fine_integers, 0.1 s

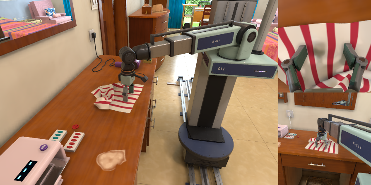R 343 -565 8, -1 0 -100, 99 -17 -1, 77. Base. Camera 1110 -388 505, -85 -13 -52, -16 99 1
34293,-56482,817,-23964,-20201,86,7687,0,0,0

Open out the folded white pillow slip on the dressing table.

37059,-56613,516,-26235,-17278,13,7592,-17,-1,1
